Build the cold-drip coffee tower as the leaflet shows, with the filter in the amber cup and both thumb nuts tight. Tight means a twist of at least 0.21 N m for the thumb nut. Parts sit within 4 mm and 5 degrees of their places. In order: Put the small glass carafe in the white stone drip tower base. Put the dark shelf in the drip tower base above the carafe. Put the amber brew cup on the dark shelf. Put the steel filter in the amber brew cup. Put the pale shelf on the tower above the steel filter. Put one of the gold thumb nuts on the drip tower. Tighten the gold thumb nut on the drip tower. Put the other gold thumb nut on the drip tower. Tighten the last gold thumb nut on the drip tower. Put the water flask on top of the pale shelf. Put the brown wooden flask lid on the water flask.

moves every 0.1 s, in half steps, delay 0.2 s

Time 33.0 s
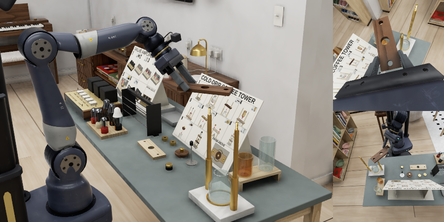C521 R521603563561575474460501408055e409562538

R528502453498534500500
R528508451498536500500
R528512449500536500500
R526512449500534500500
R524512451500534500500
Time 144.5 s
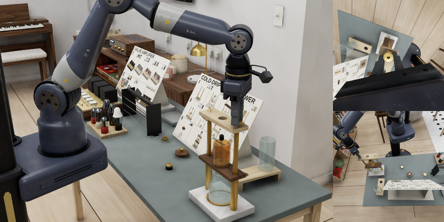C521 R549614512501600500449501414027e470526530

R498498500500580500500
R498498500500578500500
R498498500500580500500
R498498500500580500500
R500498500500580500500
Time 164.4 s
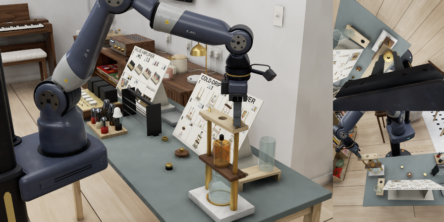C521 R549614512501600501476501403027e470526530

R498500500500580500500
R498500500500582500500
R500500500500582500500
R500500500500580500500
R500500500502578500500
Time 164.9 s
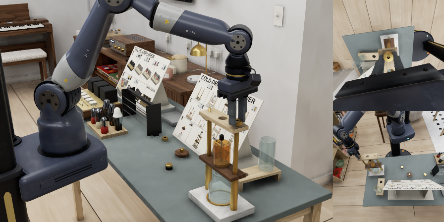C521 R549614512501600500416501445027e470526530

R498498500502578500500
R498498500500580500500
R498498500500580500500
R498498500500582500500
R498498500500580500500
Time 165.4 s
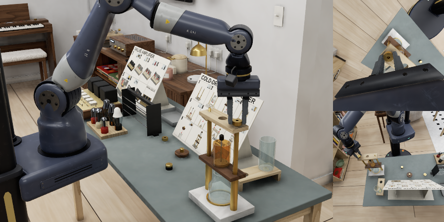C521 R548614512501600499401501516027e470526530

R498498500500578500500
R498498500500580500500
R498498500500580500500
R498498500500578500500
R498498500500570500500
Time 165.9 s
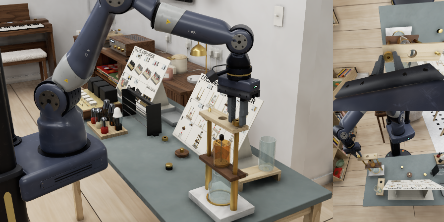C521 R548614512500600499439501579027e471526531

R498498500500542500500
hold
hold
R498498500500500500515
hold
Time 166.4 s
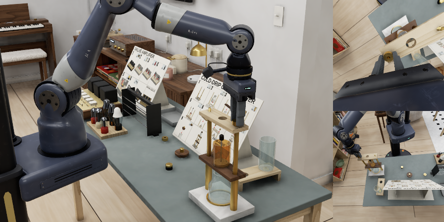C521 R548614512500600499475501597027e471527531

hold
hold
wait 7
R498500500500492500500
R498500500500470500500
R498500500500448500500
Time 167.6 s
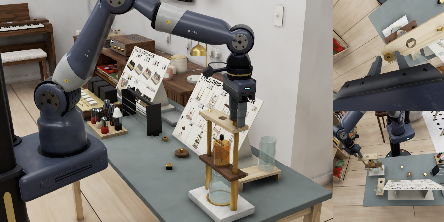C521 R548614512500600499475501597042e471527531

R500498500500438500500
R500498500500438500500
R498498500500440500500
R498498500500438498500
R500498500500438498500
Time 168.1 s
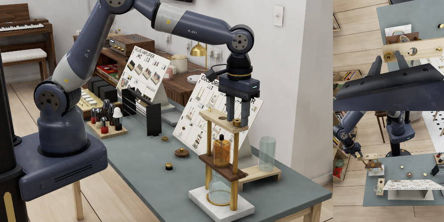C521 R548614512500600499436501577042e471527531

R500500500500438500500
R500500500500438500500
R498498500500438500500
R498498500500438500500
R498500500500440500500
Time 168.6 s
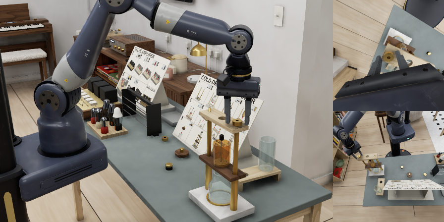C521 R549614512501600499404501529042e471526530

R498500500500440500500
R498498502500438500500
R498498502500438500500
R498498500500438500500
R498498500500438500500
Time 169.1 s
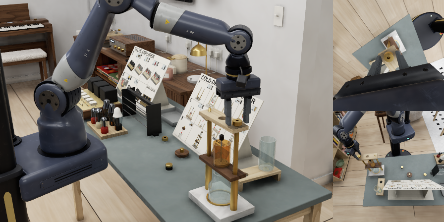C521 R549614512501600500404501472042e470526530

R498500500500438500500
R498500500500438500500
R498500500500438500500
R500498500500438500500
R500498500500438500500
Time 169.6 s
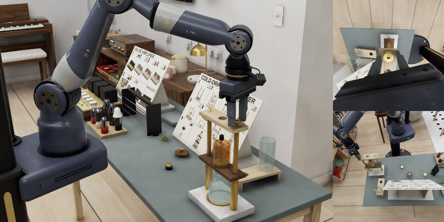C521 R549614512501600501435501424042e470526530

R498498500500438500500
R498500500500440500500
R498500502500440500500
R498498502500438500500
R498498500500446500500
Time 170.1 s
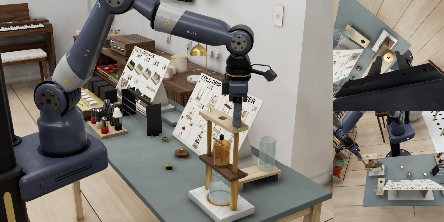C521 R549614512501600501488501401042e471527530

R498500500500470500500
hold
hold
R498498500
hold
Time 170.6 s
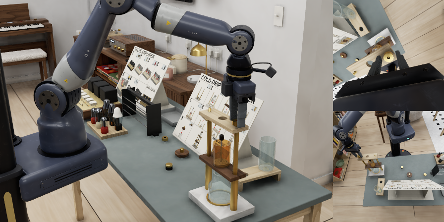C521 R549614512500600502525502403042e471527530

hold
hold
R498498500500500498496
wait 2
R500500500500500500496
hold
R498500502500500500496
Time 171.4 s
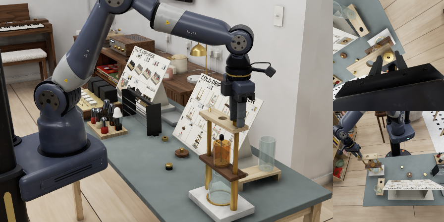C521 R549614512501600502525501403038e471526530

hold
R498498500500500500496
hold
R498498500500500500496
hold
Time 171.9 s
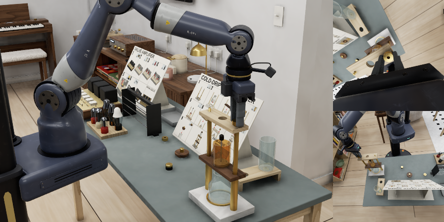C521 R549614512501600502524501403027e471527530

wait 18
R498498500500510500500
R498498500500538500500
R498498500500566500500
R498498500500578500500
R498498500500580500500
R498498500500580500500
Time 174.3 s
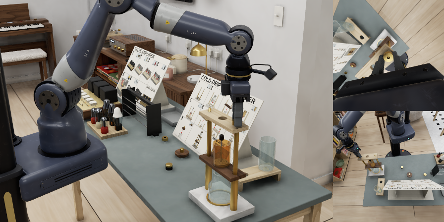C521 R549614512501600501490501400027e471526530

R498498500500580500500
R498498500500580500500
R498498500500580500500
R498498502500580500500
R498498502500578500500
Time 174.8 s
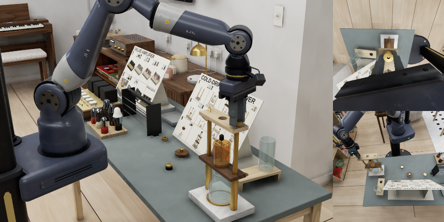C521 R549614512502600500425501434027e470526530

R498498500502580500500
R498498500502580500500
R498498500500580500500
R498498500500580500500
R498498502500580500500
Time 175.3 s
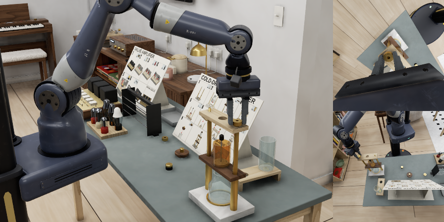C521 R548614512501600500400501501027e470526530

R498498502500580500500
R498498500500580500500
R498498500500580500500
R498498500500580500500
R498498500500580500500
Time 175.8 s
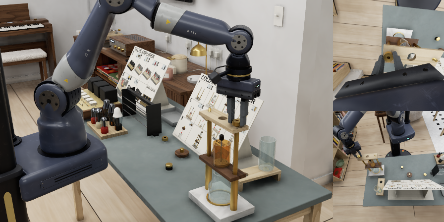C521 R548615512501600499428501569027e471526531

R498498500500570500500
R498498500500540500500
hold
R498498500500502500500
hold
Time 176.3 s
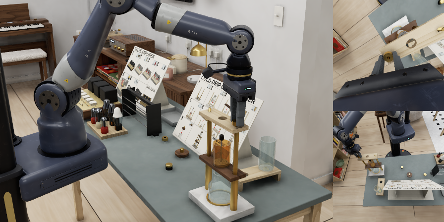C521 R548615512500600499475501597027e471527531

hold
R498498500500500500515
hold
hold
hold
hold
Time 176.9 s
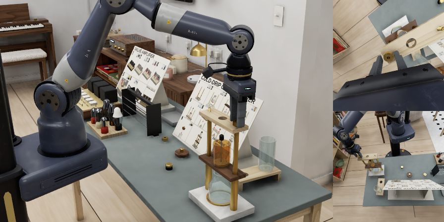C521 R548614512500600499475501597041e471527531

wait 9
R500498502500500500496
hold
R498500500500500500496
hold
R498498500500500500496
hold
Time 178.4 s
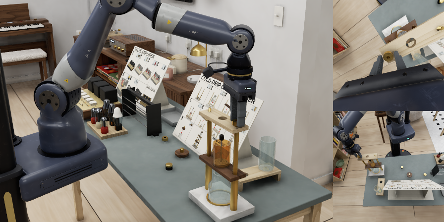C521 R548614512500600499475501597034e471527531

R498498500500500500496
hold
R498500500500500500496
hold
hold
hold
hold
hold
hold
hold
hold
R498498500
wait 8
R498498500500500500515
hold
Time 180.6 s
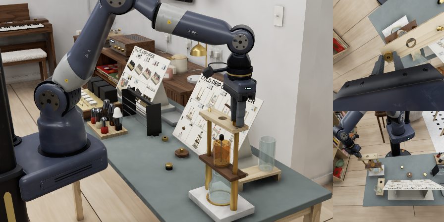C521 R548614512500600499475501597027e471527531

hold
hold
hold
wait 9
R498500500500492500500
R498500500500470500500
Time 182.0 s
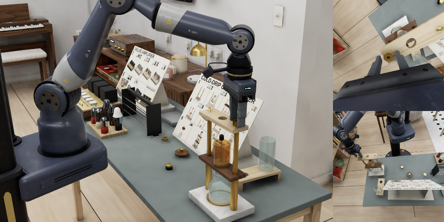C521 R548614512500600499475501597042e471527531

R498498500500448500500
R500498500500438500500
R500498500500438500500
R498500500500438502500
R498500502500438502500
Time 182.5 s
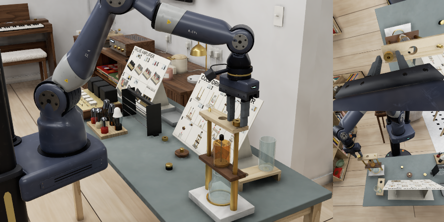C521 R548614512500600499441501580042e471527531

R500500502500438500500
R500498500500438500500
R498498500500440502500
R498498500500440502500
R498500500500438500500
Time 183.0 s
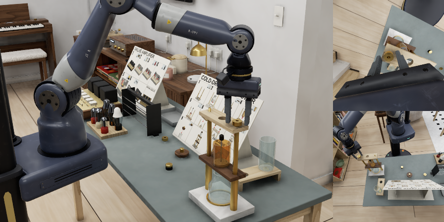C521 R549614512500600498406500535042e471527531

R498498500500438500500
R498498500500438502500
R498498500500438502500
R498500500500438500500
R498500500502438500500
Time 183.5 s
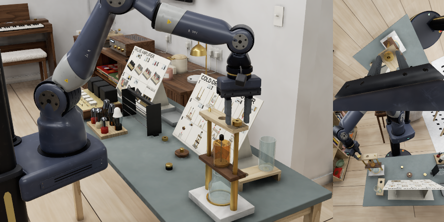C521 R549614512499600498403499477042e471527531

R498498500500438502500
R500498500500440500500
R500498502500440500500
R498500500500438502500
R498500500500438502500
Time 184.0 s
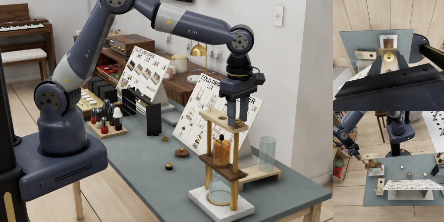C521 R549614512500600498431499428042e471527531

R498500500500438500500
R498498500500438500500
R498498500500438500500
R498498500500438500500
R498498500500438502500
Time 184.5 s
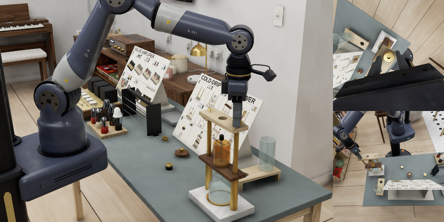C521 R549614512500600498482498402042e471527531

R498498500500446502500
R500500500500470500500
hold
hold
R498498500500500500500
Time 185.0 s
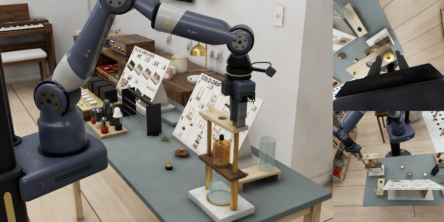C521 R549614512500600498525498403042e471527531

hold
hold
R498500500
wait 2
R498498500500500500496
hold
R498498500500500500496
hold
R498500500500500500496
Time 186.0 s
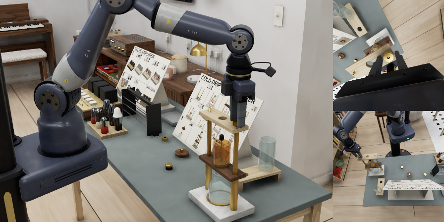C521 R549614512500600498525499403035e471527530

hold
R498500500500500500496
hold
R498498500500500500496
hold
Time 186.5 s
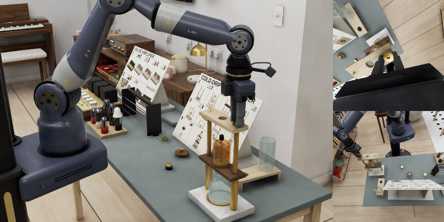C521 R549614512500600499525499403027e471527530

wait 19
R500498500500504500500
R500498500500516500500
R500498500500526498500
R498498500500530498500
R498498500500532498500
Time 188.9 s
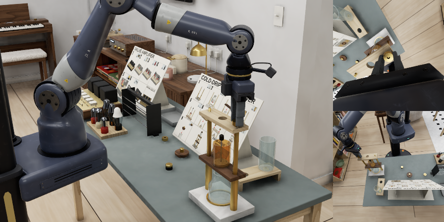C521 R549614512500600499517499402027e471527530

R498498500500532500500
R498498500500530500500
R498498500500530500500
R498498500500532500500
R498498500500532500500
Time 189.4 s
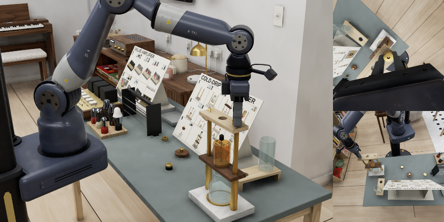C521 R549614512500600499488499401027e471527530

R498498500500532498500
R498498500498530498500
R498498500500530500500
R498498500500530500500
R498498500500530500500
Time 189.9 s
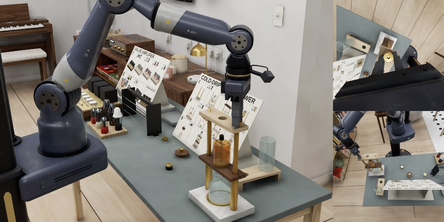C521 R549614512500600498460499408027e471526531

R498498500500530500500
R498498500500530500500
R498498500500530500500
R498498500500528500500
hold
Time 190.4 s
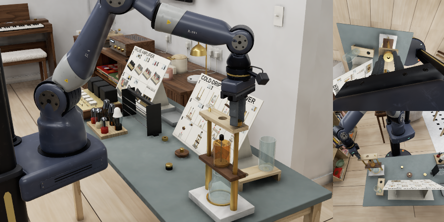C521 R549614512499600499436499423027e471527530

hold
R498498500500502500500
R498498500498520498500
R498498500498548498500
R498498500500564498500
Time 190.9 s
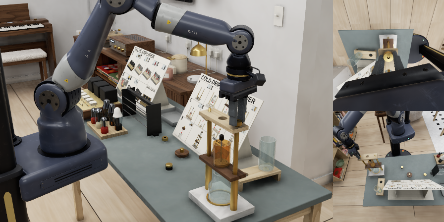C521 R549614512499600499427499432027e471527530

R498498500500568500500
R498498500500568498500
R498498500500568498500
R498498500500568498500
R498498500500568498500
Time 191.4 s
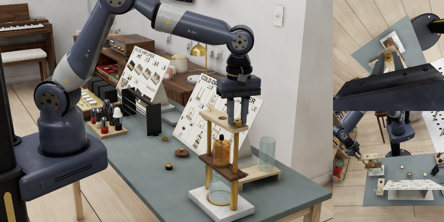C521 R549615512499600498401499485027e471527531

R498498500500568498500
R498498500500566498500
R498498500500568498500
R498498500500568498500
R498498500500568498500
